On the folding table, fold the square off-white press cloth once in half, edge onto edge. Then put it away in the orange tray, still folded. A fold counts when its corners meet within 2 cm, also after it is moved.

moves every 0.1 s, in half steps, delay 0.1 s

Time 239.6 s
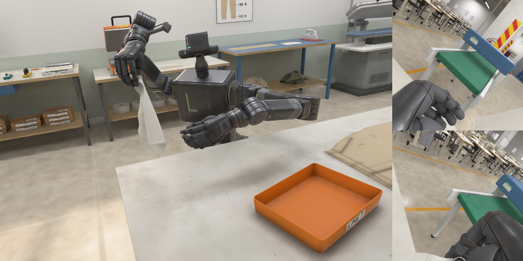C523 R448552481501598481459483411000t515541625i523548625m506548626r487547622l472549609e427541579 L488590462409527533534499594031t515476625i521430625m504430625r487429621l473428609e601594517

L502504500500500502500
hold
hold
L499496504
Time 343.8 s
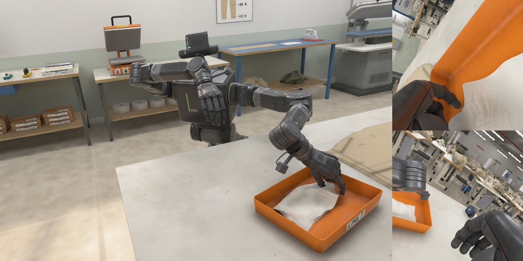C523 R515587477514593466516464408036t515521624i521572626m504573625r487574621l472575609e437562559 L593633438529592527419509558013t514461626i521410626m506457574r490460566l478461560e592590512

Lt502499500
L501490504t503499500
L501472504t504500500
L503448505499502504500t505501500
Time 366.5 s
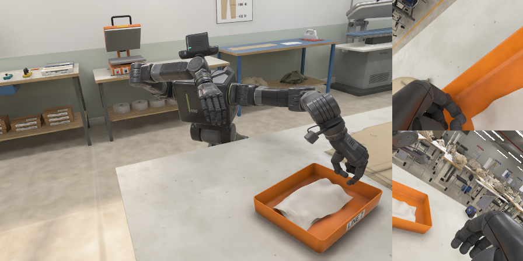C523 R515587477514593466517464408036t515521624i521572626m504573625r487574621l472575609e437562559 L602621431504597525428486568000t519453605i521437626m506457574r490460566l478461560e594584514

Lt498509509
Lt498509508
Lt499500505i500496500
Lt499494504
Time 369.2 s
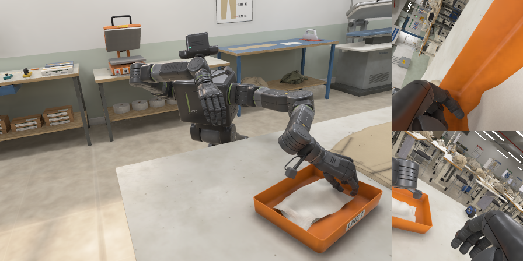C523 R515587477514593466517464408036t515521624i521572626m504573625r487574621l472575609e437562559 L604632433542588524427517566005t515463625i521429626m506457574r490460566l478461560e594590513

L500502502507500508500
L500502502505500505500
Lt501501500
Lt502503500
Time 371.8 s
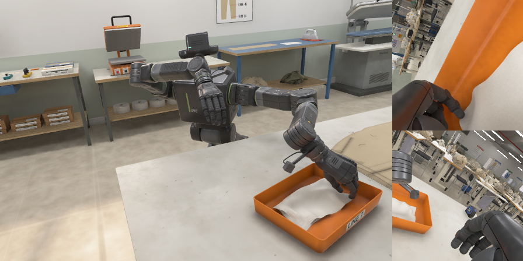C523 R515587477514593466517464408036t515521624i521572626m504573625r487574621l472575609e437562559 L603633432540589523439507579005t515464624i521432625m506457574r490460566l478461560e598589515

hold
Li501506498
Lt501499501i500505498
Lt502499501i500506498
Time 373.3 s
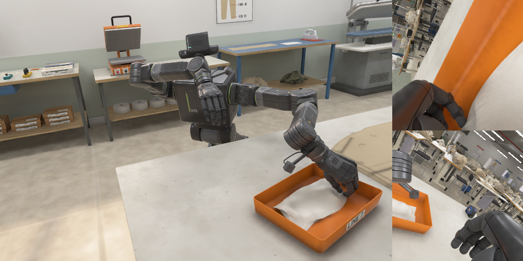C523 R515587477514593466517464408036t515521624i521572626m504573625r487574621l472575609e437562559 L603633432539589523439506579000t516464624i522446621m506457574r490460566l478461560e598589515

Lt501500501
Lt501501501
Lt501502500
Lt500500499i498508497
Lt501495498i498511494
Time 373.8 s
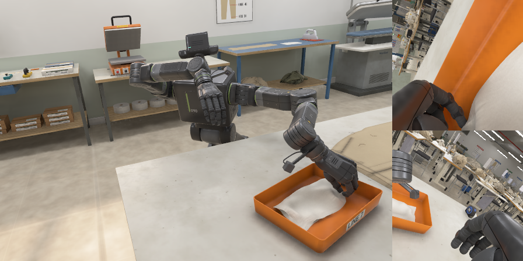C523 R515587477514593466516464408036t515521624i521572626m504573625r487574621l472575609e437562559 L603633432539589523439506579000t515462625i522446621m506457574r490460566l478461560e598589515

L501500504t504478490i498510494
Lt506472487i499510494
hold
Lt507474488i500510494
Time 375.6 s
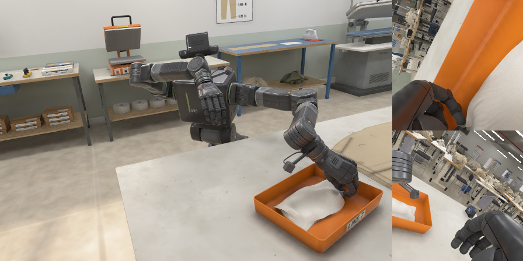C523 R515587477514593466517464408036t515521624i521572626m504573625r487574621l472575609e437562559 L603633432539589523439506579000t516454621i523443616m506457574r490460566l478461560e598589515

L498480502i498510495
L496478501
L496474501
L496474501i499510495
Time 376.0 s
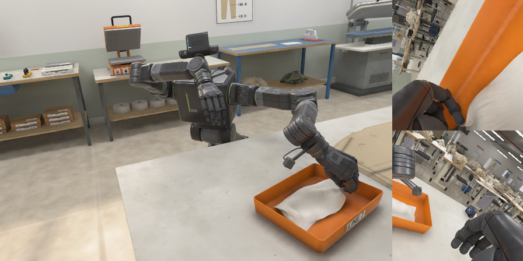C523 R515587477514593466517464408036t515521624i521572626m504573625r487574621l472575609e437562559 L603629432539589523439506579000t515453621i522442616m506457574r490460566l478461560e597588515

L498482502
hold
Li499510495
hold
L499496504500498502500
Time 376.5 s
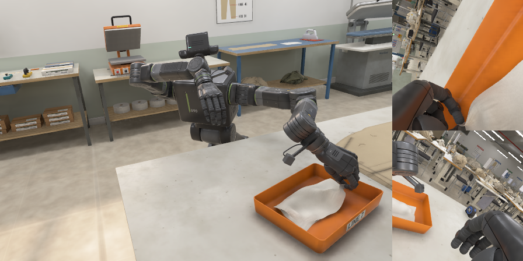C523 R515587477514593466517464408036t515521624i521572626m504573625r487574621l472575609e437562559 L602626432539589523439506579000t515452620i522442615m506457574r490460566l478461560e596587515

L497492505498492508500
L492486509497486516500i499510495
L490484510495482523500
L490482510496480526500
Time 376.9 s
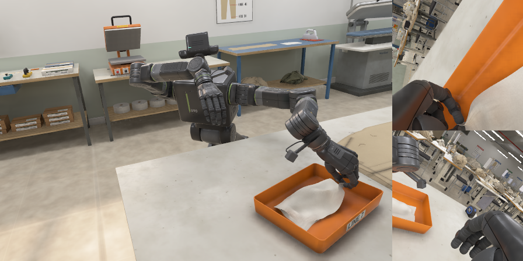C523 R515587477514593466517464408036t515521624i521572626m504573625r487574621l472575609e437562559 L601625432531592524433502574000t515452620i522441615m506457574r490460566l478461560e596586514

L489482512496478528500i500510495
L487484512496478528500
L489486512496478528500
L489488512496480528500i498510495
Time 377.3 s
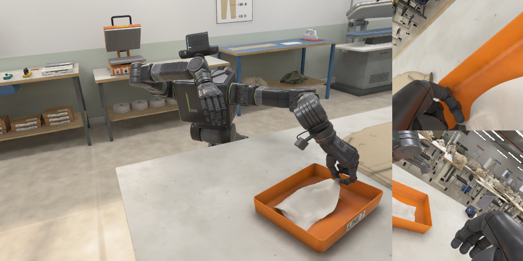C523 R515587477514593466517464408036t515521624i521572626m504573625r487574621l472575609e437562559 L598623434508597525423490563000t517451620i523441615m506457574r490460566l478461560e596585514

L489488512496480528500
L489490512496478528500
L489492512496478528500i499510495
L489494512496478528500e509498506
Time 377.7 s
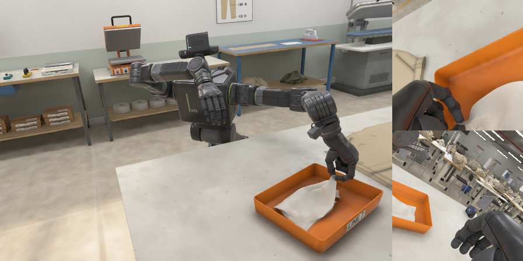C523 R515587477514593466517464408036t515521624i521572626m504573625r487574621l472575609e437562559 L595621436484596521418475551000t516451620i522440614m506457574r490460566l478461560e597585515

L489494512496478526500
L489492514496478526500
L491494512497482524500i498509495
L494496511496486520500
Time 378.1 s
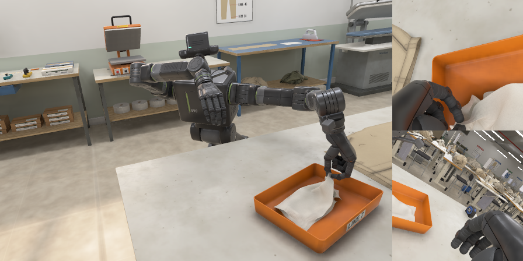C523 R515587477514593466517464408036t515521624i521572626m504573625r487574621l472575609e437562559 L592620438464592514417461539000t517450620i523440614m506457574r490460566l478461560e600585517

hold
Li500509496
L497496503500500500500i500509496
hold
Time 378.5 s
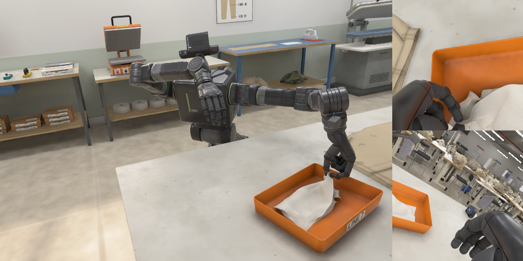C523 R515587477514593466517464408036t515521624i521572626m504573625r487574621l472575609e437562559 L591620438457590511418456536000t516450619i523439613m506457574r490460566l478461560e602586518

hold
hold
L490494510501500504500
L480490518502502511500
L474488527503502515500
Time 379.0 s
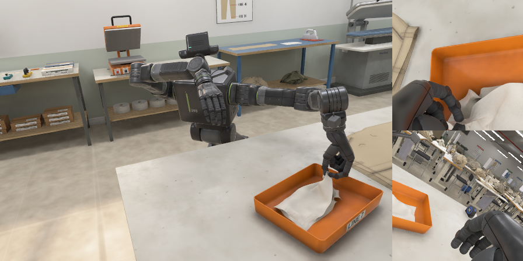C523 R515587477514593466517464408036t515521624i521572626m504573625r487574621l472575609e437562559 L590620439455589512419454536000t516449619i523439613m506457574r490460566l478461560e602586518

L473488529503502515500
L474488525503502513500
L479490520504502511500
L489494512
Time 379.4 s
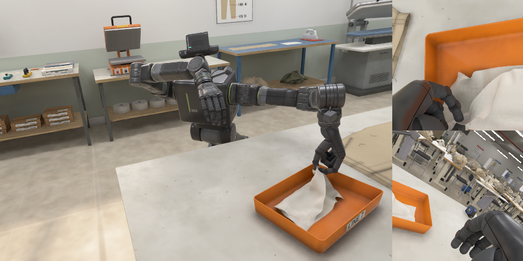C523 R515587477514593466517464408036t515521624i521572626m504573625r487574621l472575609e437562559 L584618444447584514424446536000t516449619i523439613m506457574r490460566l478461560e605587521

hold
L497496503
hold
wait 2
L513498499500504492500
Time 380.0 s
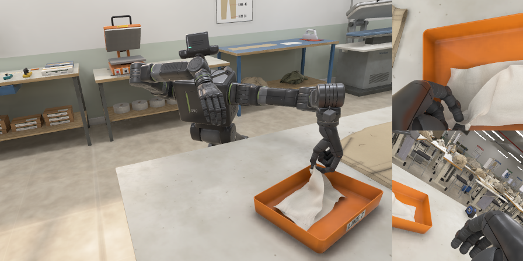C523 R515587477514593466517464408036t515521624i521572626m504573625r487574621l472575609e437562559 L583617445445582515425444536000t516449619i523439613m506457574r490460566l478461560e606588521

L526502493501510484500
L535506491503514478500
L539510488501516476500
L538514486500516473500
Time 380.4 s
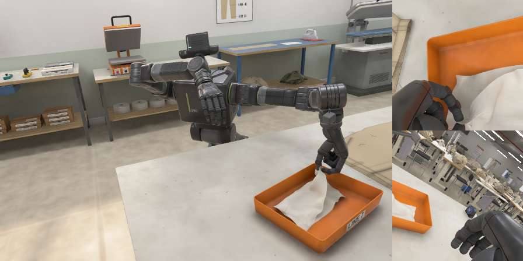C523 R515587477514593466517464408036t515521624i521572626m504573625r487574621l472575609e437562559 L589618443455587519423451540000t516449619i523439613m506457574r490460566l478461560e604587519

L534520485502514474500
L525520487501512478500
L518516492499510484500
L509506498500506492500
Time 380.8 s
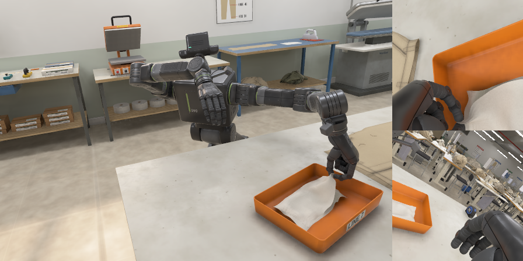C523 R515587477514593466517464408036t515521624i521572626m504573625r487574621l472575609e437562559 L596623440473593524420464548000t516449619i523439613m506457574r490460566l478461560e601587517

L502500502
hold
hold
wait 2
L496496501498504489500e498494502
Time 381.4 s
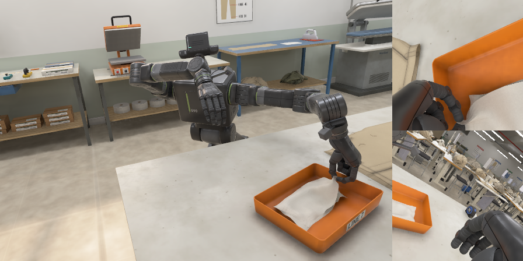C523 R515587477514593466517464408036t515521624i521572626m504573625r487574621l472575609e437562559 L598624439477594525420467550000t516449619i523439613m506457574r490460566l478461560e600587517

L494498499496510479500
L492498498496514472500
L492498498497514469500
L492500498495516466500
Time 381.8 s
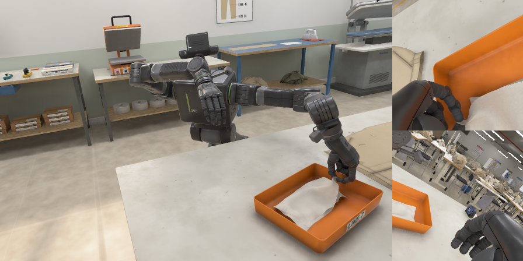C523 R515587477514593466517464408036t515521624i521572626m504573625r487574621l472575609e437562559 L598625439490596524420478555000t516449619i523439613m506457574r490460566l478461560e600586517

L492502498495516466500
L494504501495516466500
L492504500497516467500
L494508501497518467500
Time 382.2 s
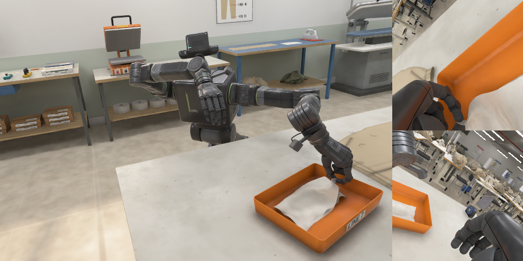C523 R515587477514593466517464408036t515521624i521572626m504573625r487574621l472575609e437562559 L597626437520596520424501565000t516449619i523439613m506457574r490460566l478461560e600587517

L494512501495518466500
L496520501495516468500
L495522503496514471500e498506498
L495522503497512475500e497502497
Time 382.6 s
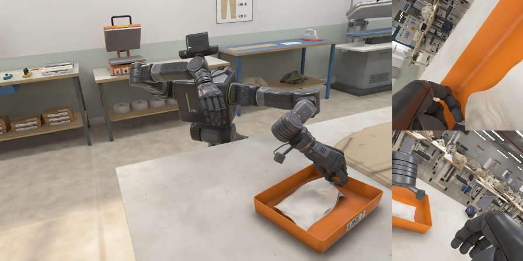C523 R515587477514593466517464408036t515521624i521572626m504573625r487574621l472575609e437562559 L597629437544589514435520574000t516449619i523439613m506457574r490460566l478461560e601589517

L495516503496510481500e498506498
L497508503498506489500
hold
hold
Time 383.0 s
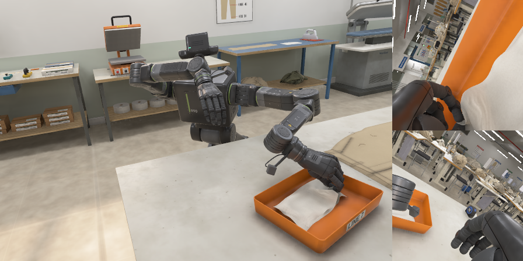C523 R515588477514593466517464408036t515521624i521572626m504573625r487574621l472575609e437562559 L597632437555583510443528577000t516449619i523440613m506457574r490460566l478461560e601590517

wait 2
Lt503493497i498505501
Lt500507502i498501502
Lt500509503i498493503
Lt501508503i499491504
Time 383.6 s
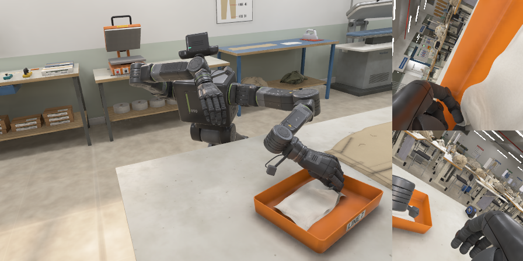C523 R515587477514593466517464408036t515521624i521572626m504573625r487574621l472575609e437562559 L597632437555583510443528577000t515454621i521441614m506457574r490460566l478461560e601590517

Li500492503
Lt500504501i500496503
Lt499504501i500496502
Li500497502
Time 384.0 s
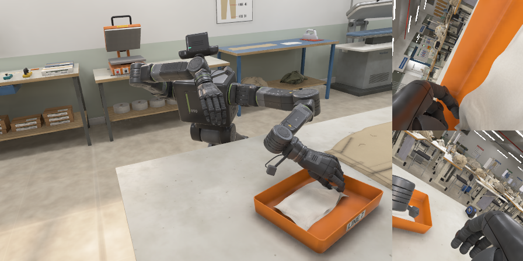C523 R515587477514593466517464408036t515521624i521572626m504573625r487574621l472575609e437562559 L597632437555583510443528577005t515462624i521429620m506457574r490460566l478461560e601590517

Li500497502
Li500497502
Li500497502
Li500497502
Li500497502
L501496504495500505500i500496501
L503496505490502510500i500496501
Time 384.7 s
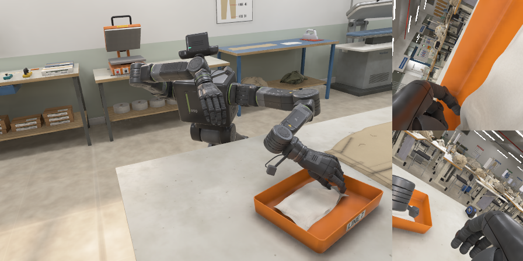C523 R515587477514593466517464408036t515521624i521572626m504573625r487574621l472575609e437562559 L597632437554583510443528577008t515463624i521423623m506457574r490460566l478461560e601590517

L503496505488504516500i500496501
L503496505488504520500i500497501
L503496505490504518500i500497501
L503496505490504516500i500497501
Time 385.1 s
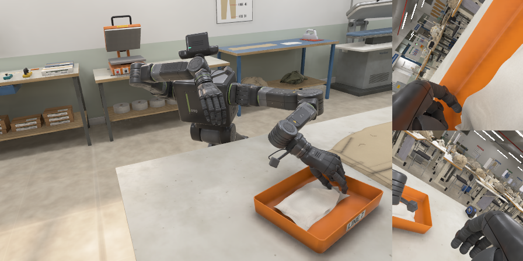C523 R515587477514593466517464408036t515521624i521572626m504573625r487574621l472575609e437562559 L598632437544590501441528576010t514463624i521418624m506457574r490460566l478461560e606591521

hold
hold
hold
hold
L500480502
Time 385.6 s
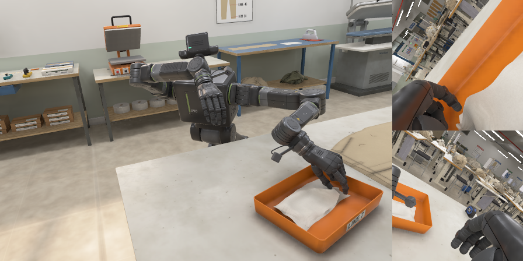C523 R515587477514593466517464408036t515521624i521572626m504573625r487574621l472575609e437562559 L598632437539592498441527576012t514463624i521416625m506457574r490460566l478461560e609591523

L500462502
L499452504
L499458504
L500474502
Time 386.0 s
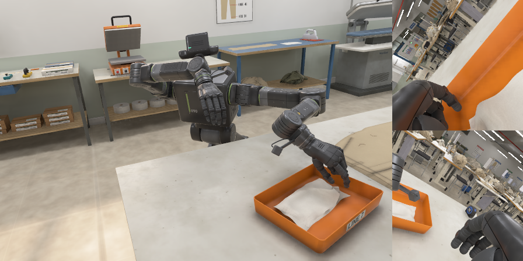C523 R515587477514593466517464408036t515521624i521572626m504573625r487574621l472575609e437562559 L598626437539592498441527576012t515463624i521416625m506457574r490460566l478461560e609590523

L498488502
hold
hold
L502480502501496513500
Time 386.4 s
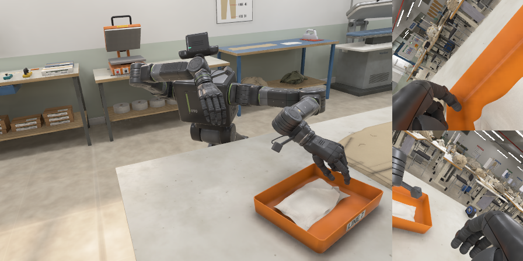C523 R515587477514593466517464408036t515521624i521572626m504573625r487574621l472575609e437562559 L598624437539592498441527576012t515463624i521416625m506457574r490460566l478461560e609589523

L503466503502492527500
L507462504503488533500
L511470504503488531500e502482502
L515476505503488531500e501486504
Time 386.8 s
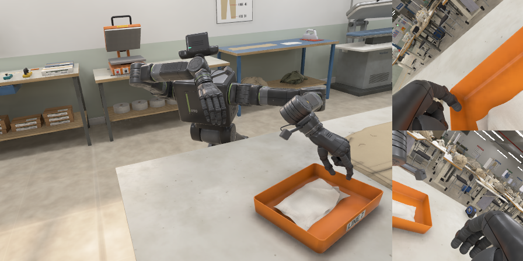C523 R515587477514593466517464408036t515521624i521572626m504573625r487574621l472575609e437562559 L598619437522598502432514572012t515463624i521416625m506457574r490460566l478461560e609588523

L519482508503488531500
L520488511505488532500
L523490509505486534500
L525492509503486533500
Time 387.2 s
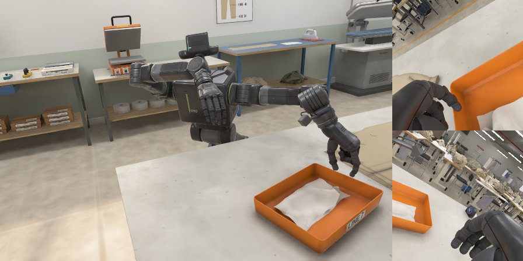C523 R515587477514593466517464408036t515521624i521572626m504573625r487574621l472575609e437562559 L601616438499600506425495566012t515463624i521416625m506457574r490460566l478461560e610586525

L526494512503488531500
L526494512503488531500
L524494511503488531500
L526496514503488531500
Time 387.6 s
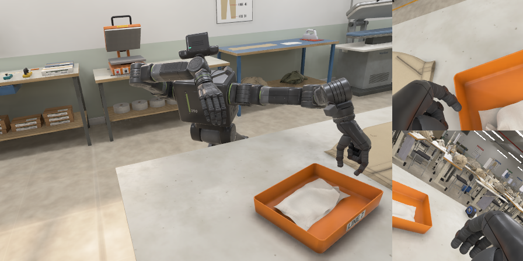C523 R515587477514593466517464408036t515521624i521572626m504573625r487574621l472575609e437562559 L606615440474596507423475559012t515463624i521416625m506457574r490460566l478461560e611587526

L526498514503488531500
L524498513503488531500
L522498511504488529500
L520498511503490525500
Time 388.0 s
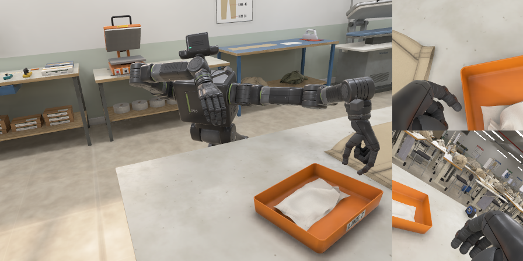C523 R515587477514593466517464408036t515521624i521572626m504573625r487574621l472575609e437562559 L610615442452588506426456551012t515463624i521416625m506457574r490460566l478461560e613587527

L514498509502494519500
L507496508502496511500
L501496504
hold
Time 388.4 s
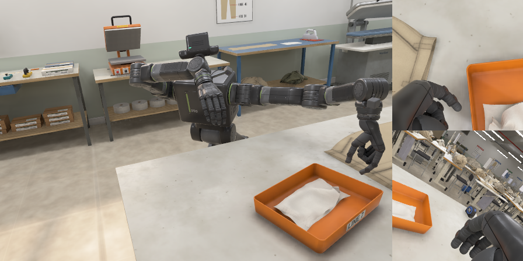C523 R515587477514593466517464408036t515521624i521572626m504573625r487574621l472575609e437562559 L613615443442581505430446547012t515463624i521416625m506457574r490460566l478461560e613588527

hold
L485496503504510489500
L472496504509520479500
L464494505511526476500
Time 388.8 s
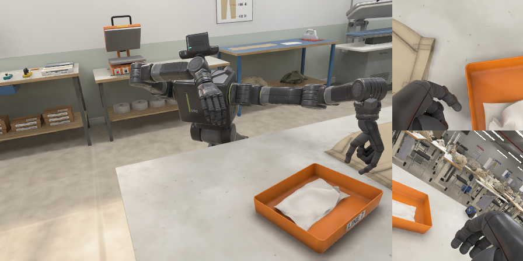C523 R515587477514593466517464408036t515521624i521572626m504573625r487574621l472575609e437563559 L611615443446584510429449549012t515463624i521416625m506457574r490460566l478461560e612587527

L464494506512526474500
L464494506512526474500
L464496505511524476500
L466498505511524476500e476484480
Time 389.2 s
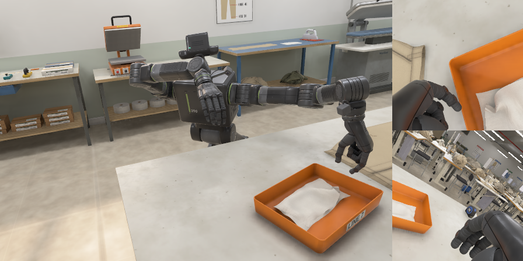C523 R515587477514593466517464408036t515521624i521572626m504573625r487574621l472575609e437562559 L605615444466590526431457558012t515463624i521416625m506457574r490460566l478461560e607585523

L464498506512526474500
L464496506512526474500
L464500506512526474500
L464502505511526476500
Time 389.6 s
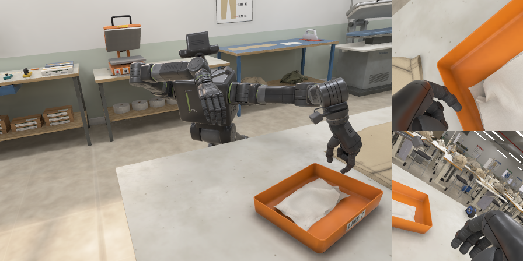C523 R515588477514593466517464408036t515521624i521572626m504573625r487574621l472575609e437562559 L598615446491592539436465568012t515463624i521416625m506457574r490460566l478461560e601582519

L464504506511526476500
L464510506511526476500
L466518507511524476500
L472534506508518481500
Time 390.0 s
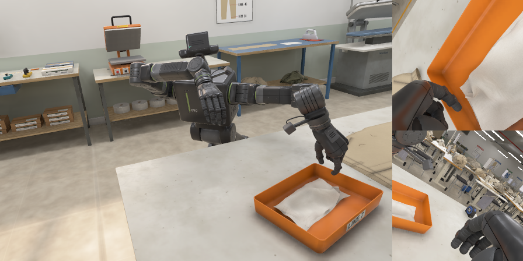C523 R515587477514593466517464408036t515521624i521572626m504573625r487574621l472575609e437562559 L592617446512588545443469576012t515463624i521416625m506457574r490460566l478461560e598582517

L481548504505512487500
L493546503
L500534502
L502520500
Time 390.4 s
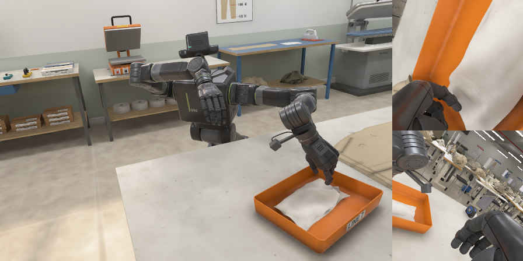C523 R515587477514593466517464408036t515521624i521572626m504573625r487574621l472575609e437562559 L589627446523585547446471579012t515463624i521416625m506457574r490460566l478461560e597586515

L505512497
L510506494
L511502494
L513500495500500500500
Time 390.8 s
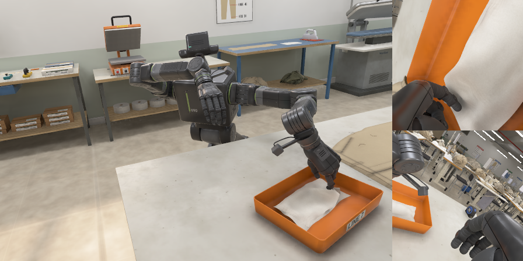C523 R515587477514593466517464408036t515521624i521572626m504573625r487574621l472575609e437562559 L591629445523585547446471579012t515463624i521416625m506457574r490460566l478461560e597587515

L512498492e491492496
L512498492e491492496
L512496492e491498494
L511498494
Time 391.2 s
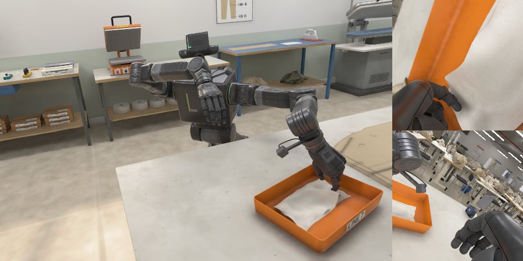C523 R515587477514593466517464408036t515521624i521572626m504573625r487574621l472575609e437562559 L594630443523585547446471579012t515463624i521416625m506457574r490460566l478461560e596586514

L511498494
L514496493
L513496495
L513496495
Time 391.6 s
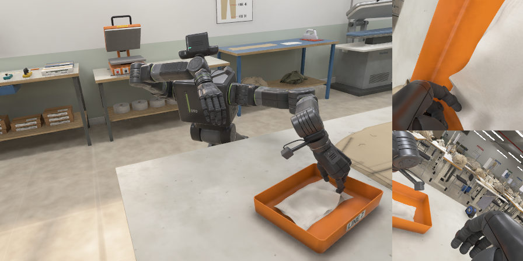C523 R515587477514593466517464408036t515521624i521572626m504573625r487574621l472575609e437562559 L597630441523585547446471579012t515463624i521416625m506457574r490460566l478461560e595586514

L513498495
L513498495
L511498496
hold
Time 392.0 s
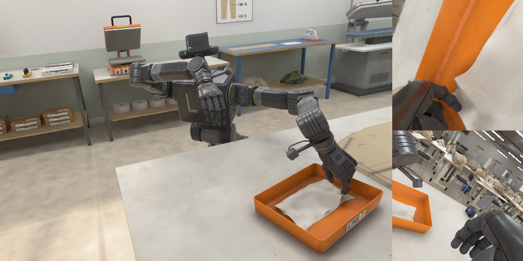C523 R515587477514593466517464408036t515521624i521572626m504573625r487574621l472575609e437562559 L600630440523585547446471579012t515463624i521416625m506457574r490460566l478461560e594586513

L502496500
L500496502
hold
hold
L499480504
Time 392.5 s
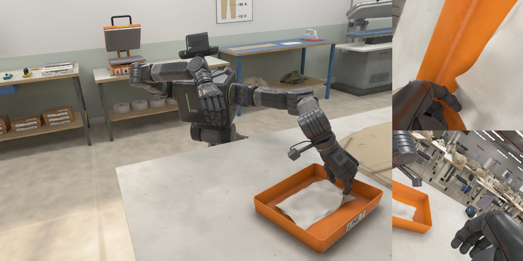C523 R515587477514593466517464408036t515521624i521572626m504573625r487574621l472575609e437562559 L600630439523585547446471579012t515463624i521416625m506457574r490460566l478461560e593586513

L499462504500498502500
L499450504496492511500
L503450505491486521500
L507458504488482526500
